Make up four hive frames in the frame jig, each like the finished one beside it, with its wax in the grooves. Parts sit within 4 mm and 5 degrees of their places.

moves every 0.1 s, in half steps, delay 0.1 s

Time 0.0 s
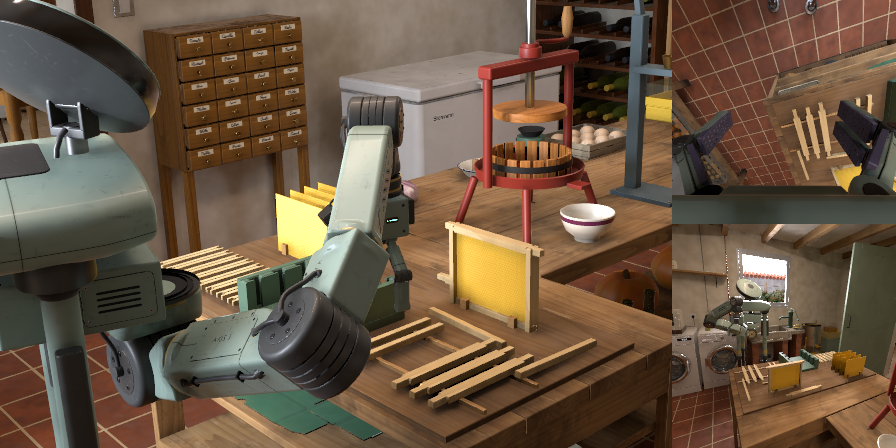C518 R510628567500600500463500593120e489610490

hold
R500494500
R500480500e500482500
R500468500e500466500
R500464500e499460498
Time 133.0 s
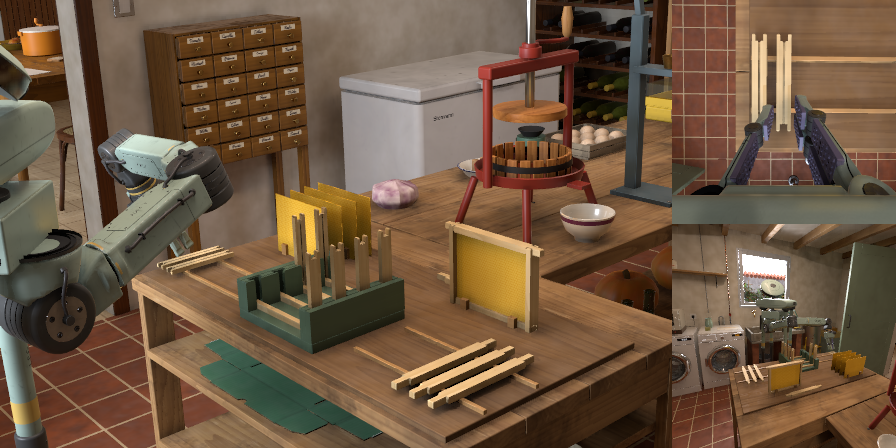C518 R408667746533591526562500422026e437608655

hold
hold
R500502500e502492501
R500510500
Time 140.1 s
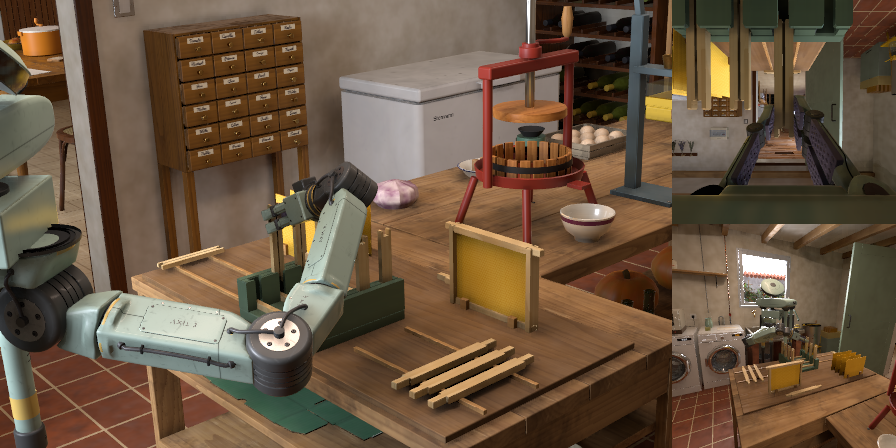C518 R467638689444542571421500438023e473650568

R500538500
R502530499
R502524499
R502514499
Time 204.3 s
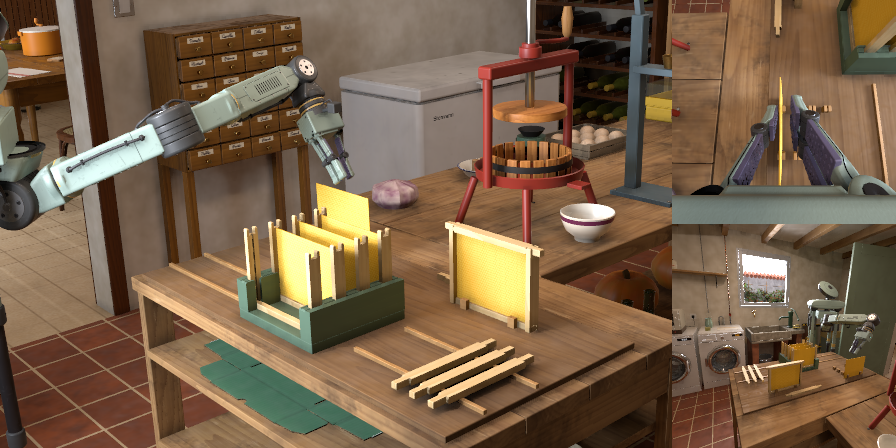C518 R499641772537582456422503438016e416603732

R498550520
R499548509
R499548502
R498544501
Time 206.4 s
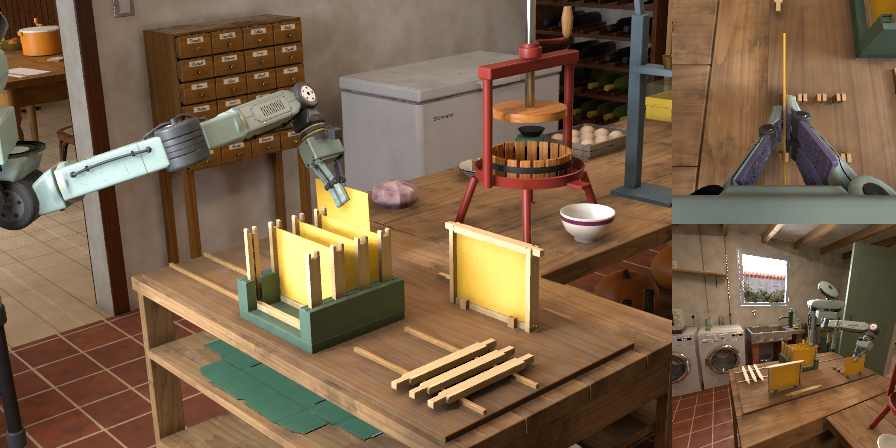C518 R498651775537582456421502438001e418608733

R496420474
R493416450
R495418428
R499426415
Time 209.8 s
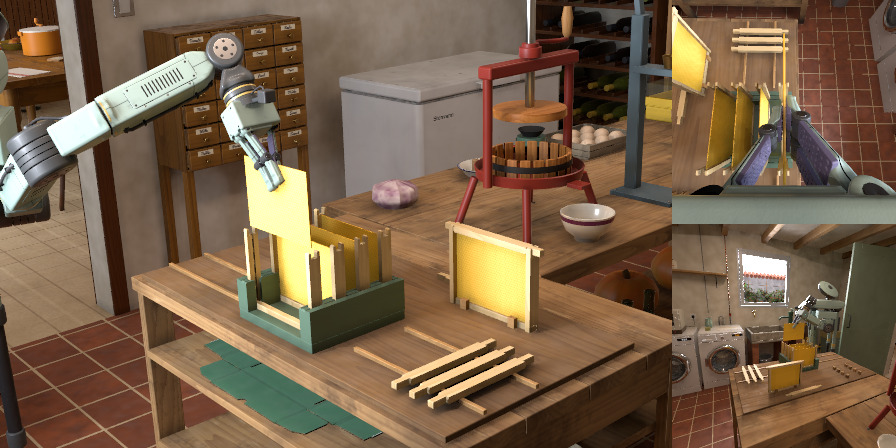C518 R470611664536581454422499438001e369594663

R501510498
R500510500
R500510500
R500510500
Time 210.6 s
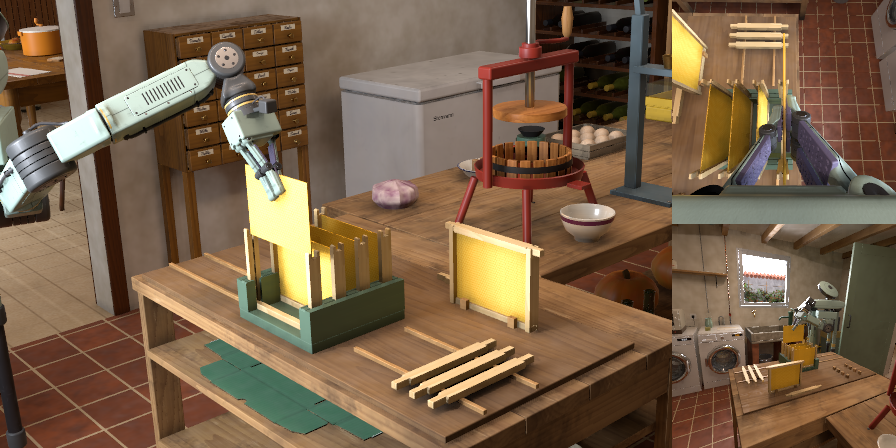C518 R470615663535582455422500438001e369597661

R498504501
R500504500
R502504499
hold
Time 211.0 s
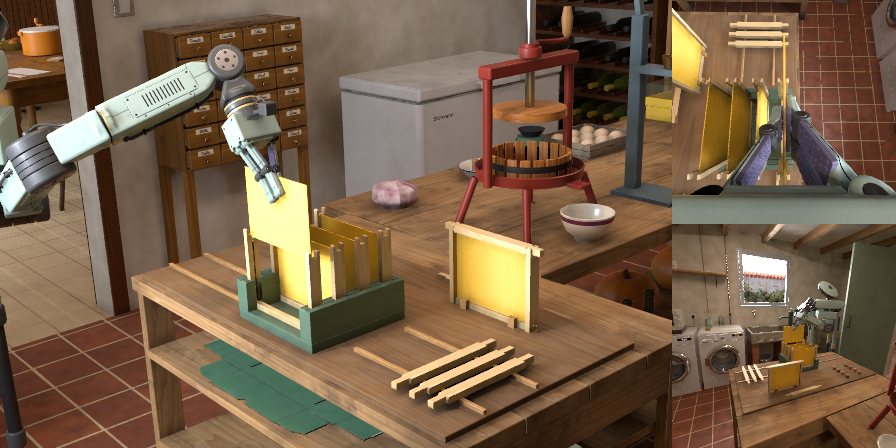C518 R470616663535582455422500438001e369597661

hold
hold
R501512502
R501528502
R500546500
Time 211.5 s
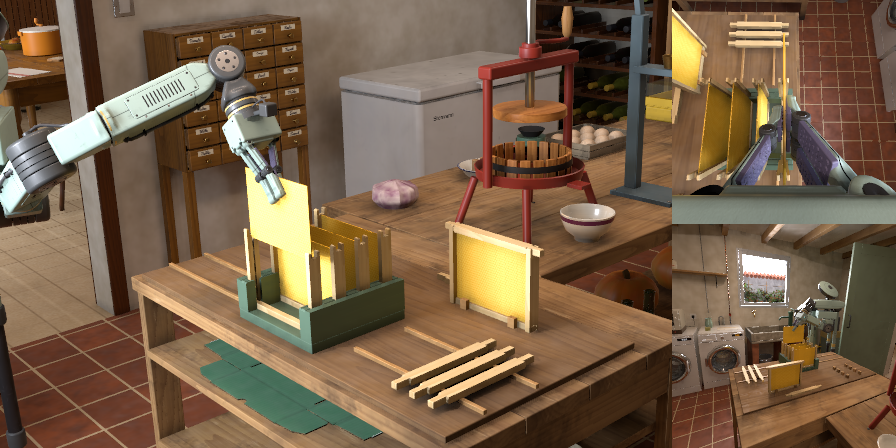C518 R470617664535582455422500438001e369597661

R500560500
R499568498
R499568498
R500568500
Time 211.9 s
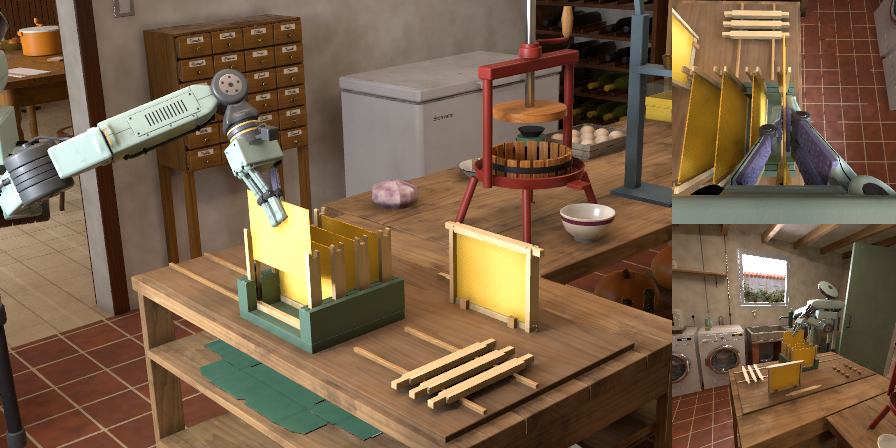C518 R470629664535582455422499438001e368603658

R500570500
R498564501
R498550501
R498534501
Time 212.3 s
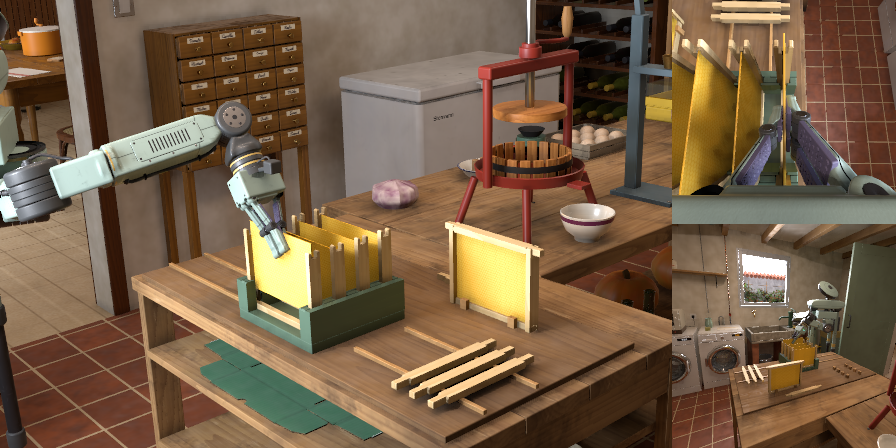C518 R470644663535582455421500438001e367609655

R498522501
R500512500
hold
R500502500
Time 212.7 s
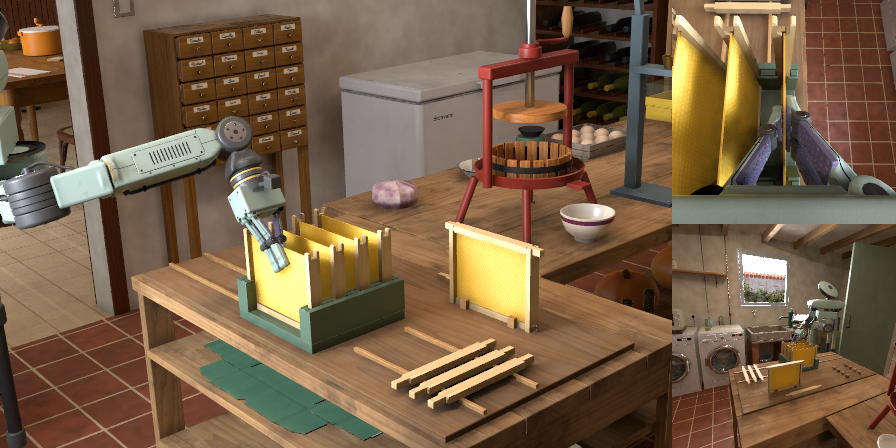C518 R470649664536582455421500438001e367612654

hold
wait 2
R499502498500500500514
R499502498500500500510
R500500500
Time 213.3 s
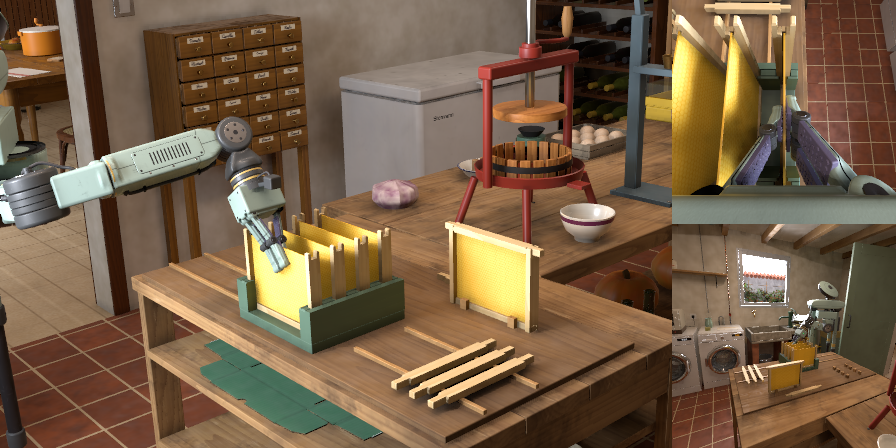C518 R469649664536582454421500438004e366612654

hold
R501492502
R502482499
R502466499
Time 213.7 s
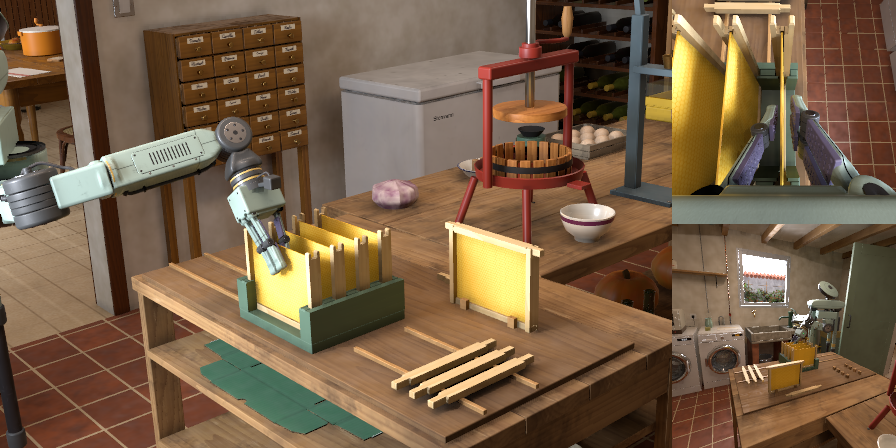C518 R469649664536582455421500438016e366612654

R502446499
R500436500
R501432502
R501444502
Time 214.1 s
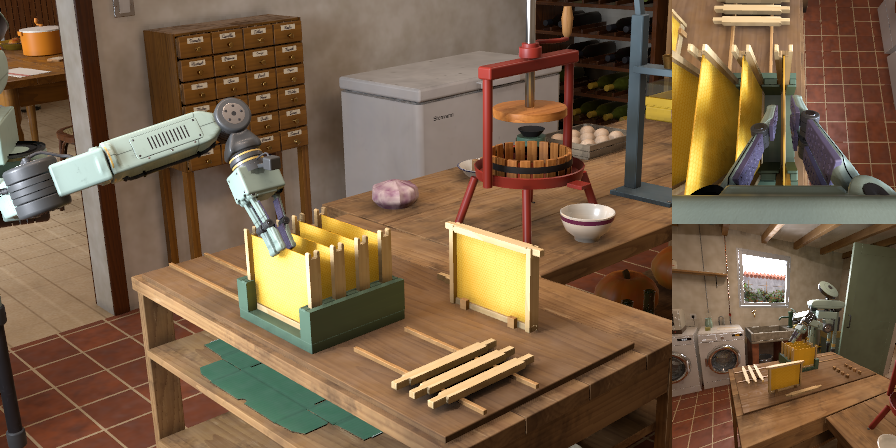C518 R470637664536582455422500438016e367605657

R500458500
R499478498
R500490500
hold
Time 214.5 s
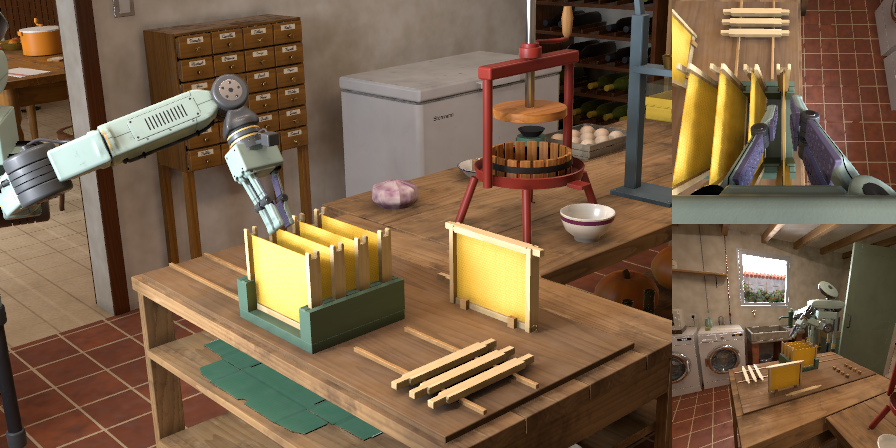C518 R470629664536582455421500438016e367602658

hold
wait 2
B501497500
B503494500
B505491500
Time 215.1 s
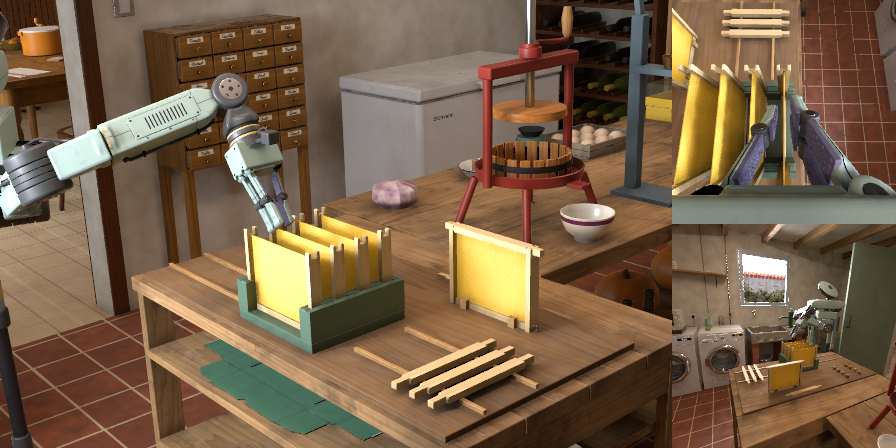C518 R470629663536582454422500438016e368602657

B507489500
B508486500
B509483500
B511479500
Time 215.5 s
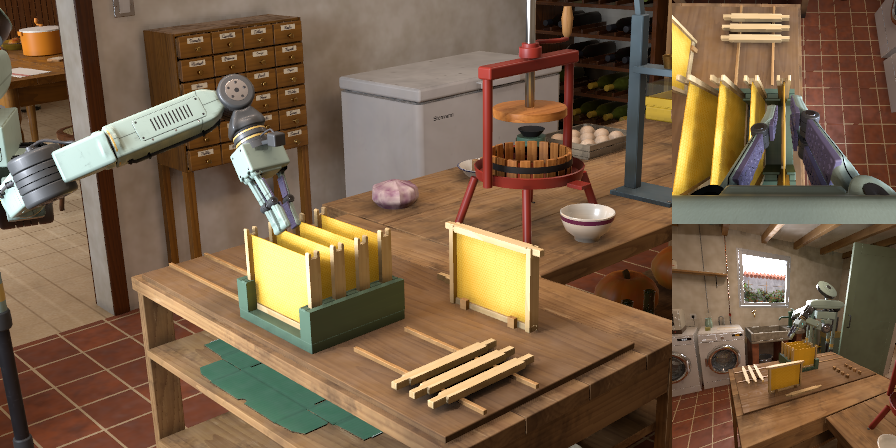C518 R473629659536582454422500438016e371602653

B513477500
B514475500
B515473500
B516470500
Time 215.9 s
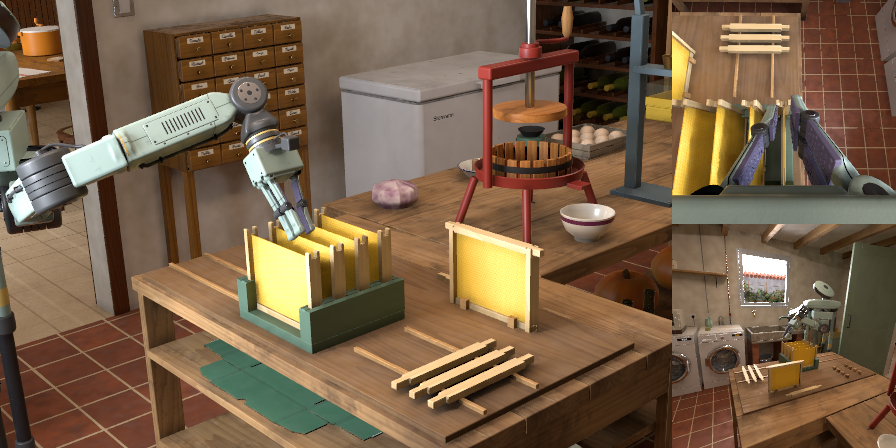C518 R480629650536582455422500438016e378602645

B517468500
B518466500
B520464500
B521463500
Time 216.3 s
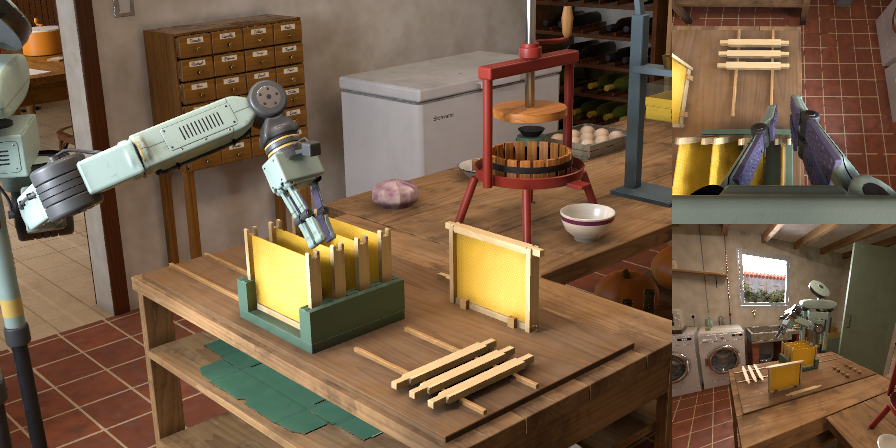C518 R491629636536582455422500438016e390602629

B522461500
B522459500
B523457500
B523457500
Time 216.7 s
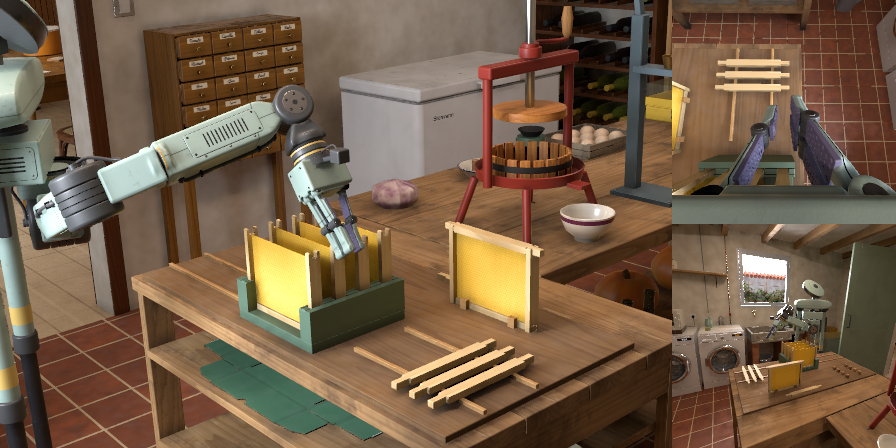C518 R503629621536582455422500438016e402602613

B524457500
B524456500
B525454500
B525453500
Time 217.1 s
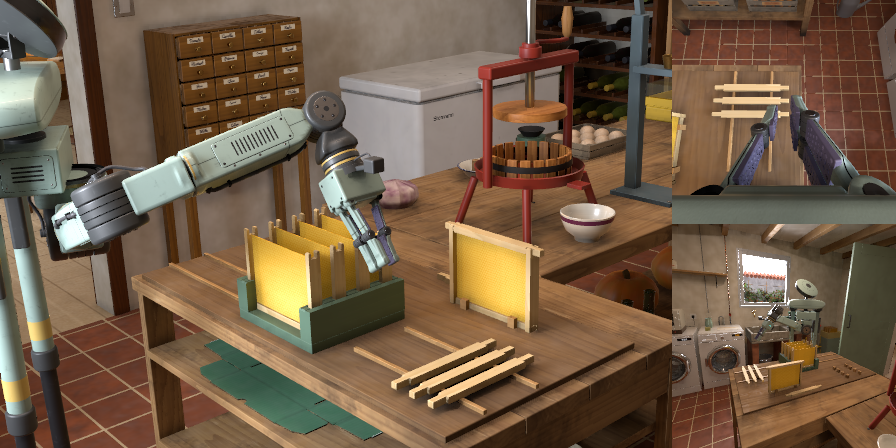C518 R516629604536582455422500438016e416602596

B526453500
B525455500
B525454500
B525455500
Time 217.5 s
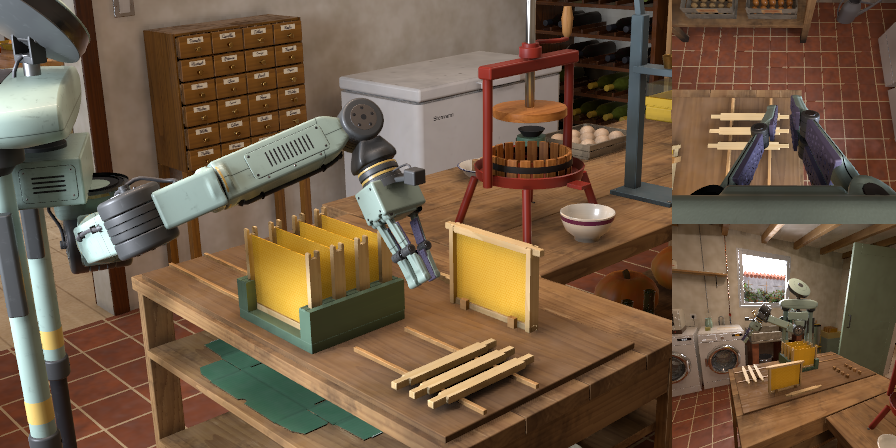C518 R529629588536582455422500438016e426602582

B525454500
B524456500
B523457500
B523459500
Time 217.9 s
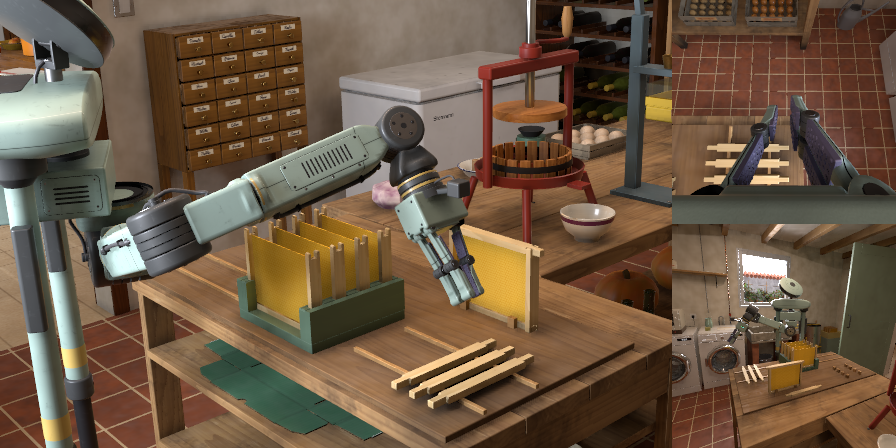C518 R544629568536582455422500438016e443602560

B522460500
B521461500
B520463500
B519464500
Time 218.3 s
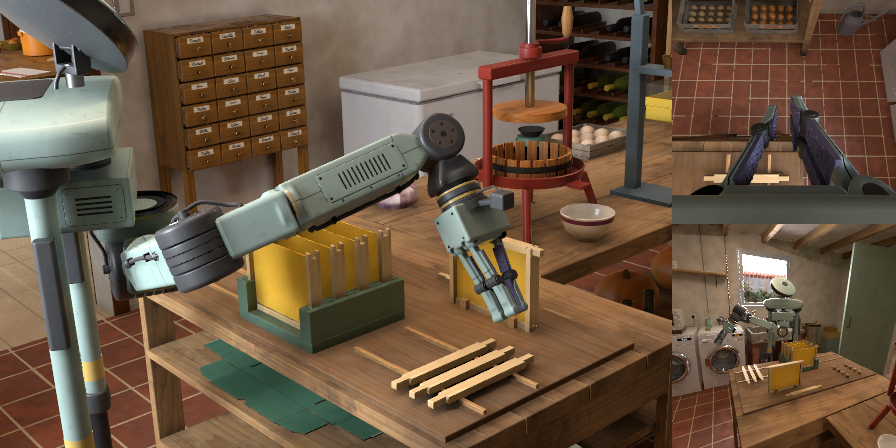C518 R556629553536582455422500438016e455602545

B518467500
B517469500
B516472500
B515473500
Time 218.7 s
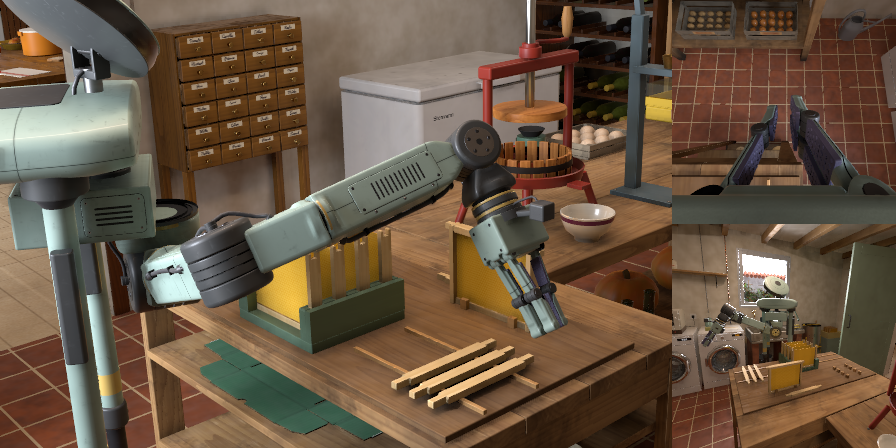C518 R565629541536582455421500438016e462602536

B513475500
B512478500
B510481500
B509484500
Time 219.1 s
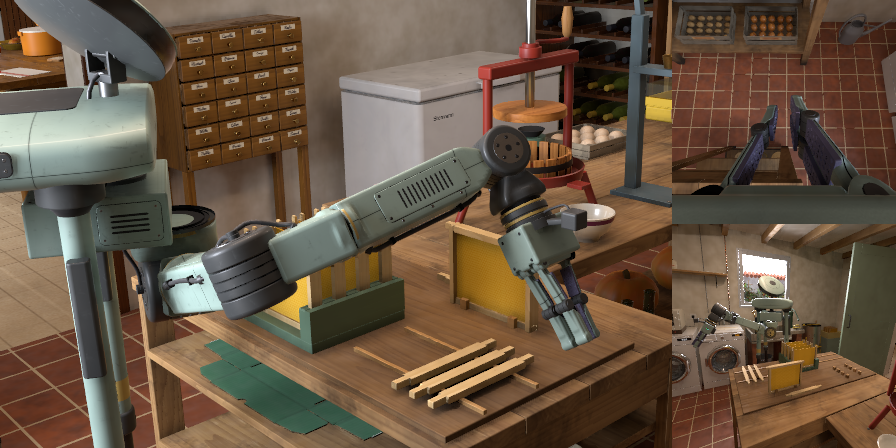C518 R573629531536582455422500438016e471602524

B507487500
B506490500
B504493500
B502496500
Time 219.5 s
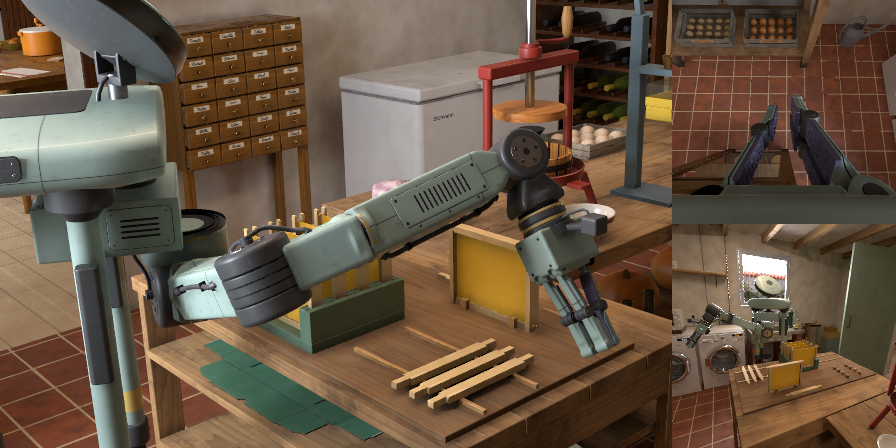C518 R577629526536582455421500438016e475602520

B501498500
hold
hold
hold
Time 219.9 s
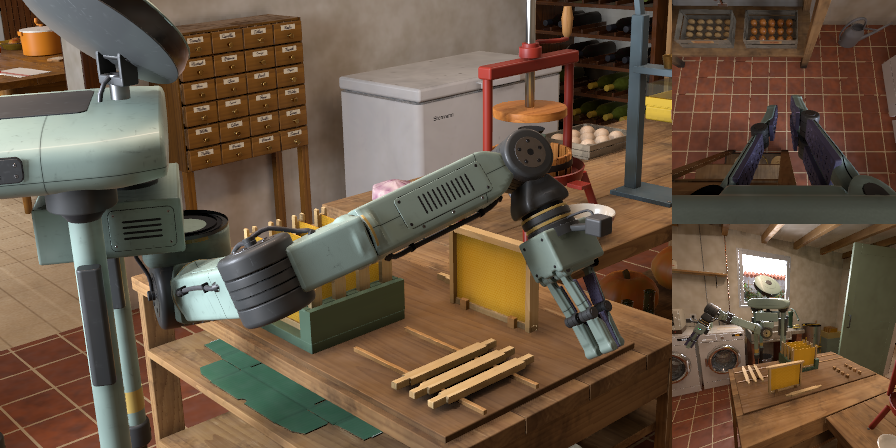C518 R577629525536582455422500438016e475602520

R500498500
R499488502
R497480505500498500500
R494480514501492502500
R490490528501486504500
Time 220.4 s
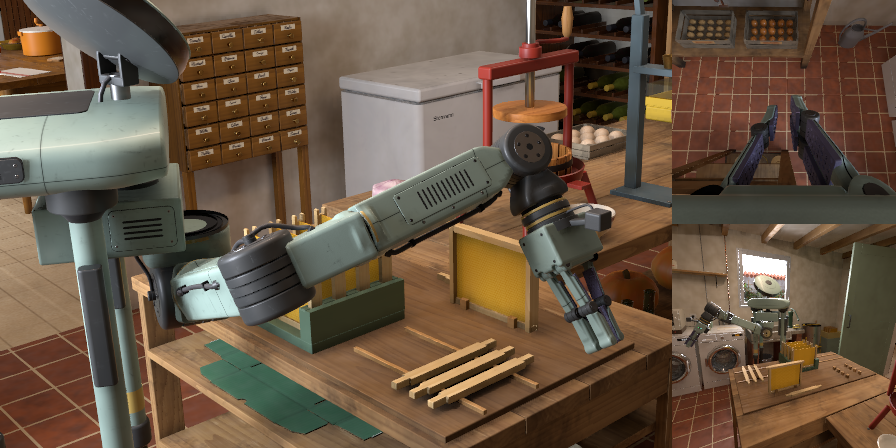C518 R577627526536582455422500437016e475601520

R483508547500476506500
R475524562500468508517
R466542580501458510500
R461550591502452512500
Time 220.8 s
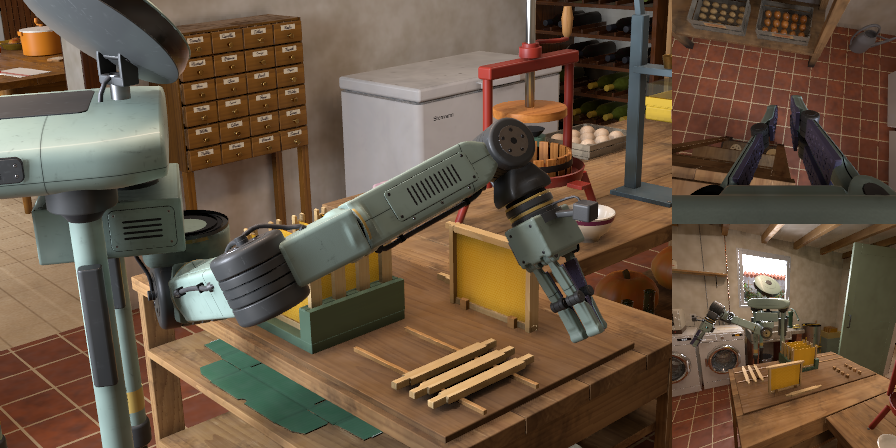C518 R573628536539583461434497425017e472602519

R457548597502450514500
R452544603502450514500
R450536603502450514500
R447532606503448516500
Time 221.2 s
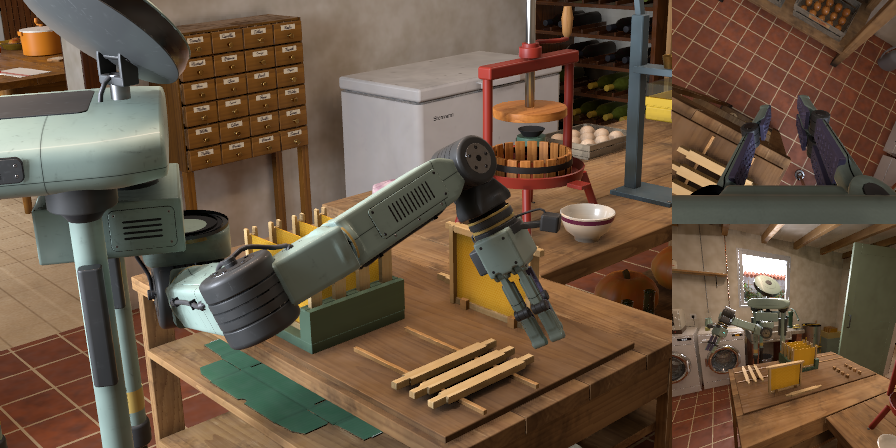C518 R564638556543587477465493407033e470607516

R445528607503448516500
R443528607504448513500e524526503
R444528605504450513500e531526507
R447532606502450514500e541524512
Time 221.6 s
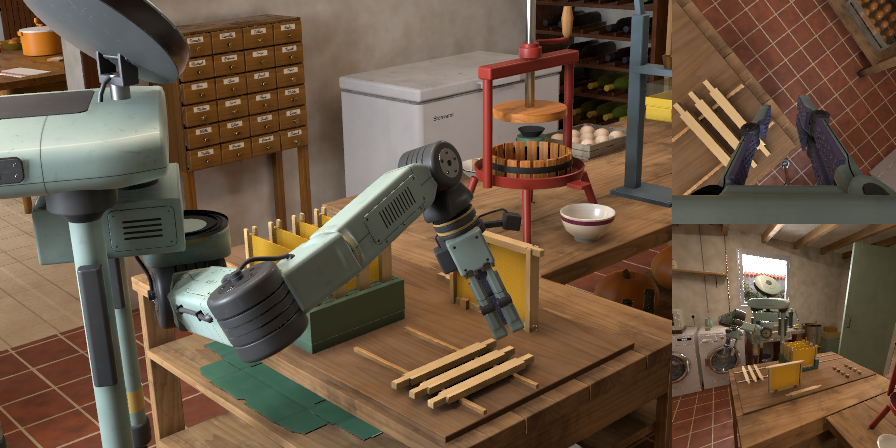C518 R551645582539592496507492401033e474613516

R452538609502448514500
R458542607502448514500
R462548602502450514500
R467552590502456512500
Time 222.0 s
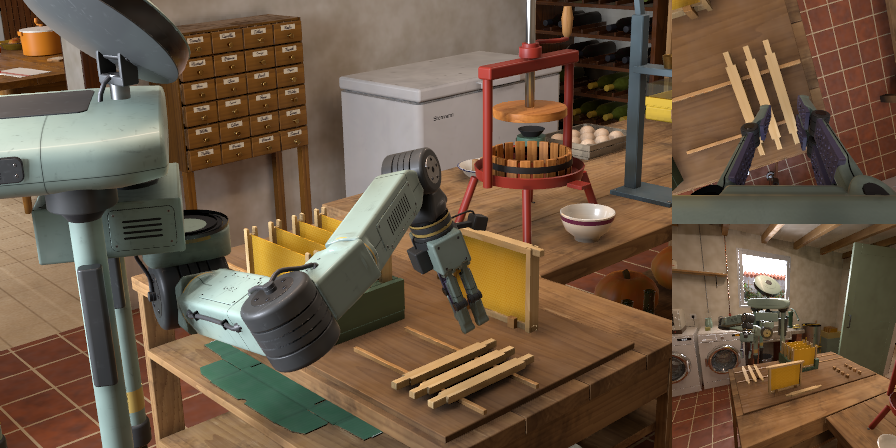C518 R543652602531595508540495408033e483616519

R478556563503470510500
R487558540502482506500
R495548516501490504500
R499530502
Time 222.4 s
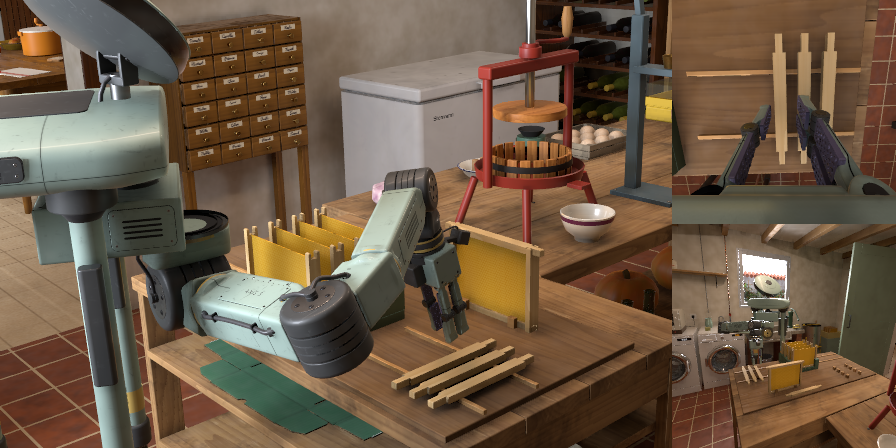C518 R537665617521597515561499421033e493623524

R502514499502500499500
R500506500
R500502500
hold
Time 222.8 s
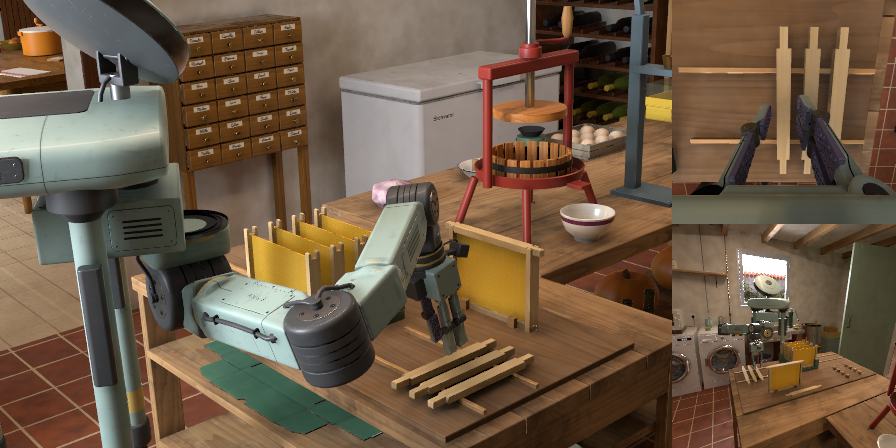C518 R537668617520597516562500422033e492624524

hold
R501512502
R502524501
R502536501
R500540500500502500500
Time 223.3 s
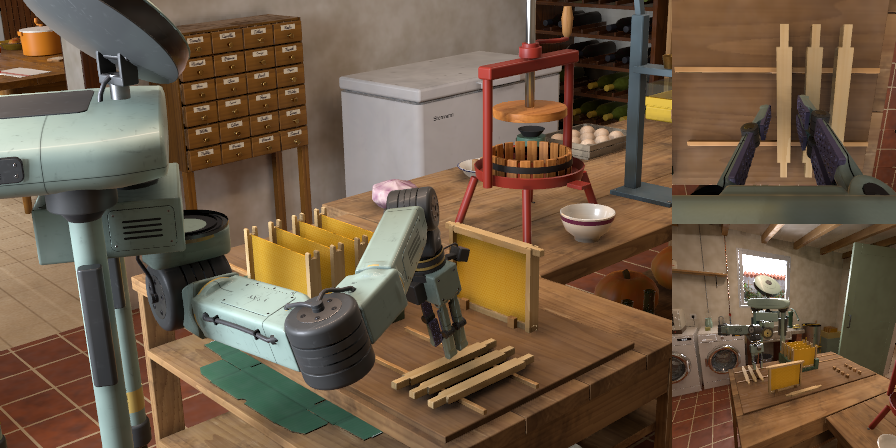C518 R538671617520597516562500422033e493625524

R500534500
R500522500
R500512500
hold
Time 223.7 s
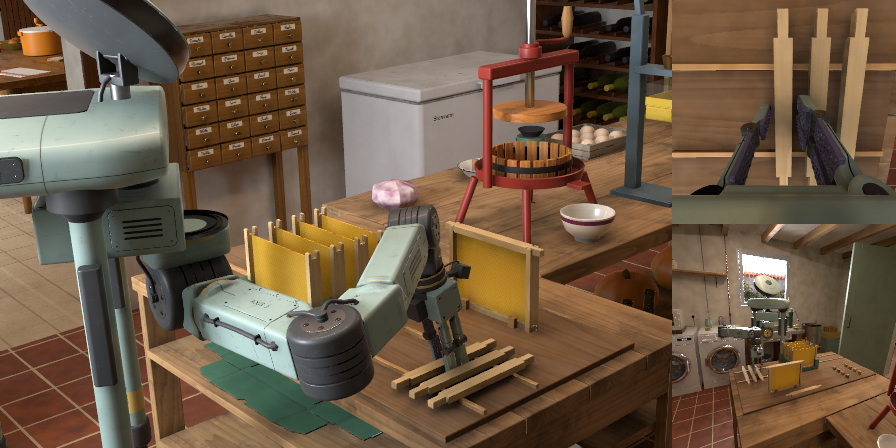C518 R538678617520597516561500421033e493629524

R499500498
R499500498500500500467
R500500500
hold
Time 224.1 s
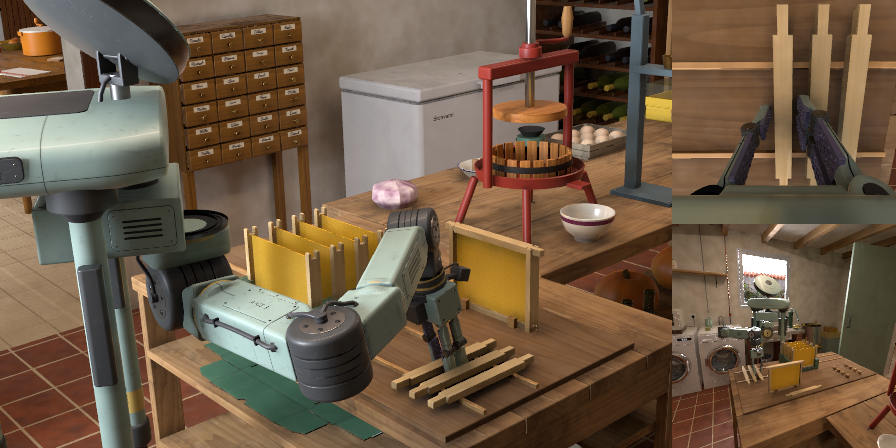C518 R538678617520597516561500421031e492629523

hold
hold
hold
hold
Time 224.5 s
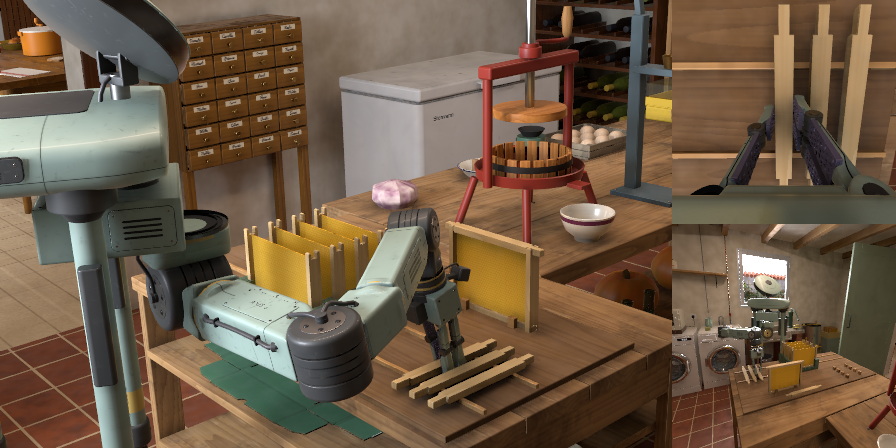C518 R538678617520597516561500421021e492629524

hold
R500486500
R501472502500498500500
R494452508500492500500
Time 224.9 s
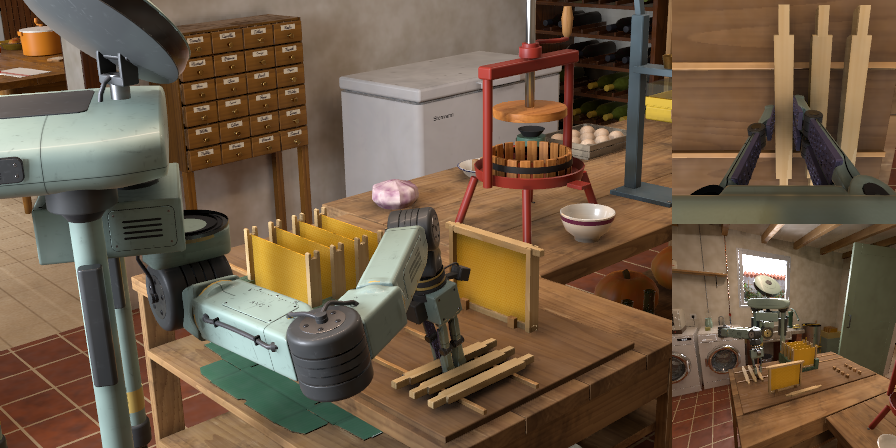C518 R538676617521597516561500421021e492628524

R489436520500486500500
R481424539500474500500e527472525
R475416556500462500500
R468414566500454500500
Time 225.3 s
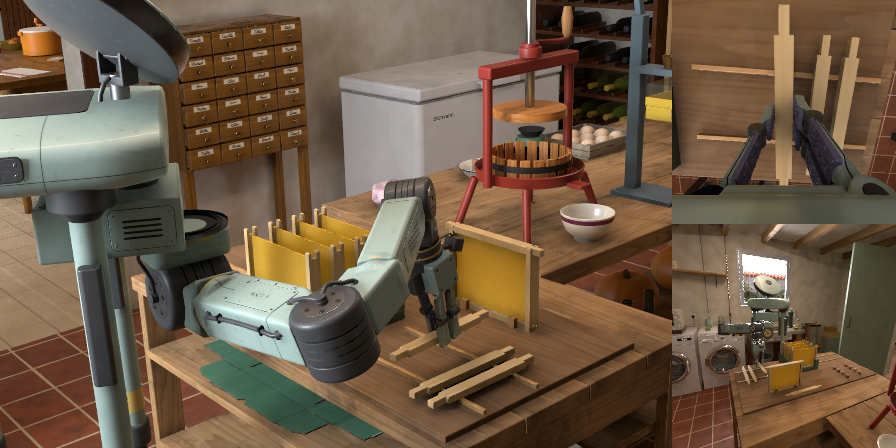C518 R535664621519597518570500428021e495623526

R467418569498452501500
R463418576501450502500
R461422577501450502500
R456422576500448500500
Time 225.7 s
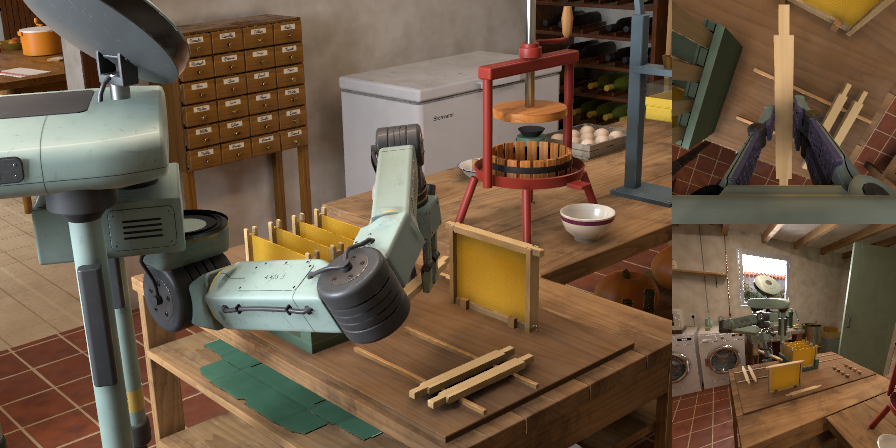C518 R527644638510597523592500461021e508613542

R453424573500450500500
R451428572501450502500
R447432573501450502500
R448448575502450499500
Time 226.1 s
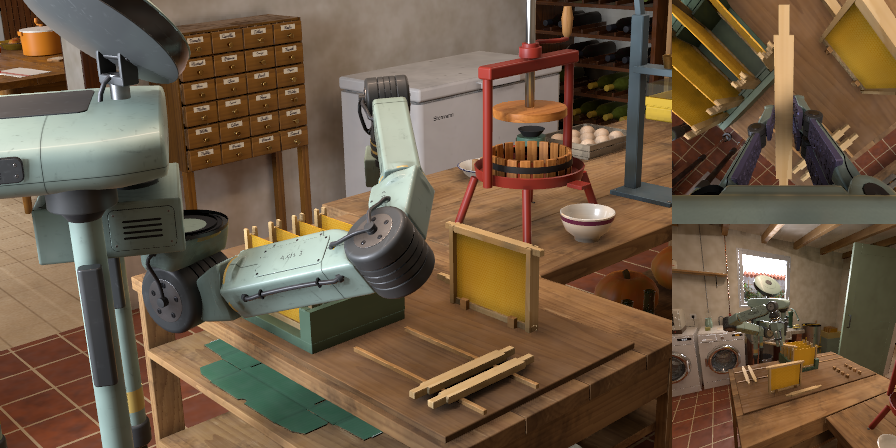C518 R517627654500597525600500499021e516605559

R449464579502450499500
R453482586501450502500
R459500592501450502500
R467520592502452499500
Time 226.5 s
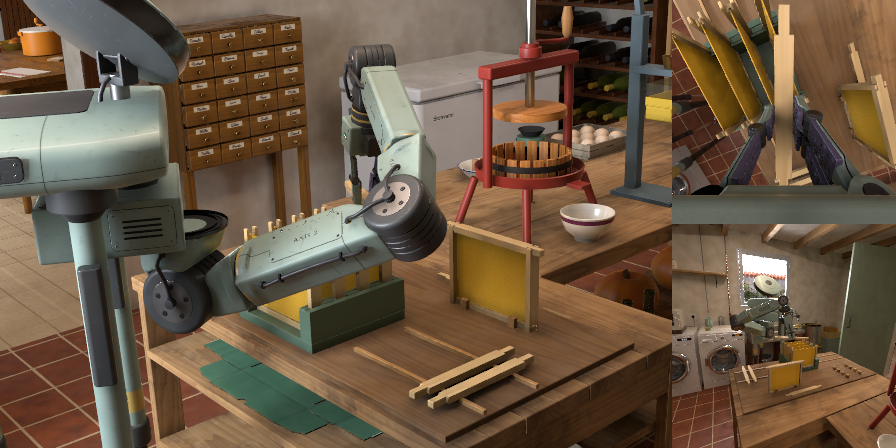C518 R507621672491597523593501536021e522602580

R473532588502456499500
R483542566502468499500
R492548542502482499500
R500540519502492499500
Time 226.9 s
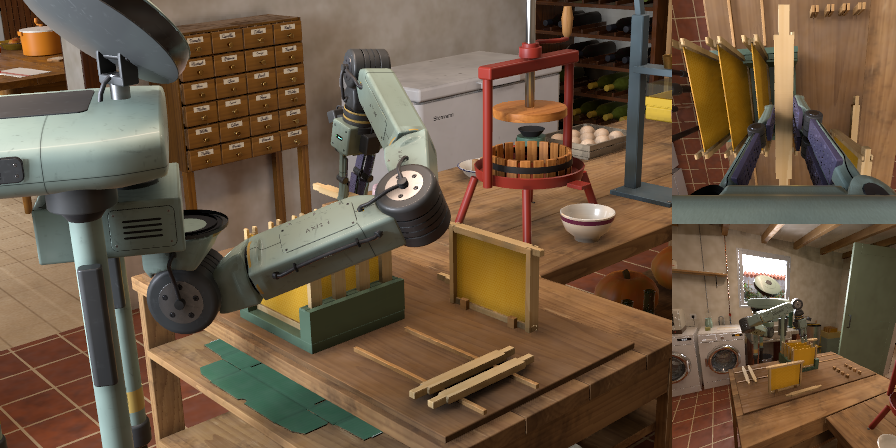C518 R502627687484597520580501560021e524605594

R500528506
R501518502
hold
Re502510501
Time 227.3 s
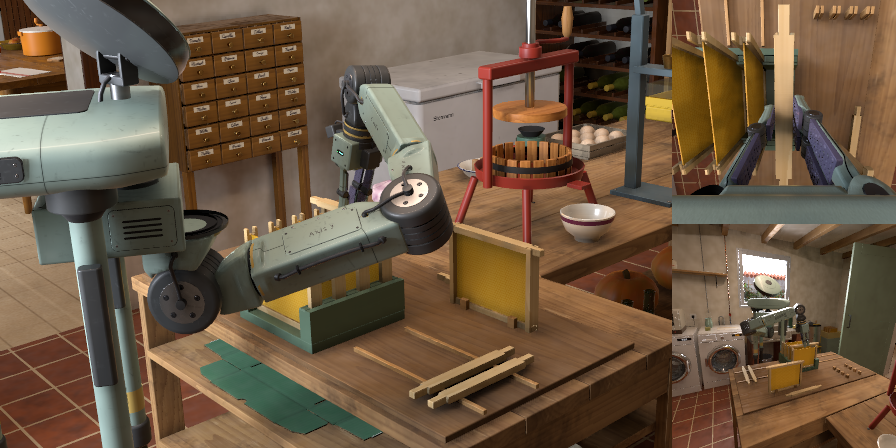C518 R502634690484597520578500562021e525609595

hold
hold
R500500500
hold
R500504500
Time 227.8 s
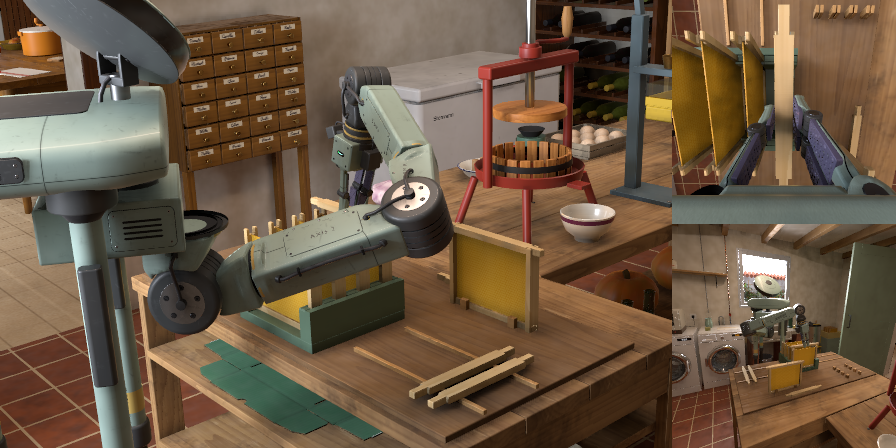C518 R502634690484597520578500562021e526610596

R500508500
R500510500
R500510500
R500510500
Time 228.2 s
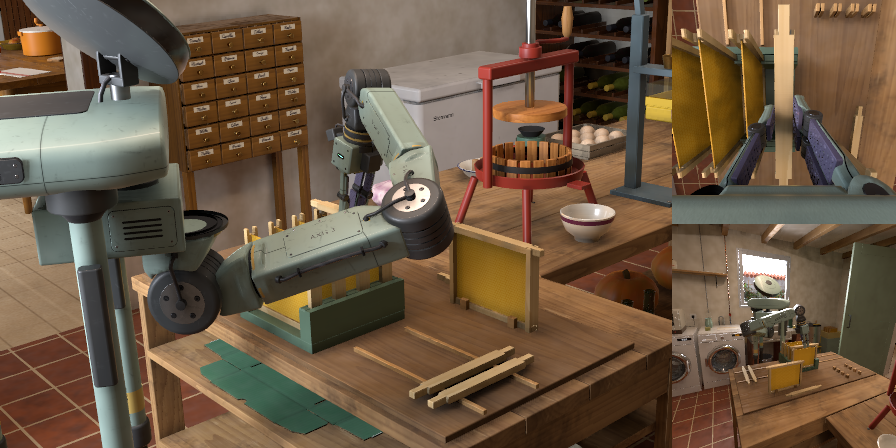C518 R502635690484597520578500562021e526611595

R500510500
R500510500
R500510500
R500508500
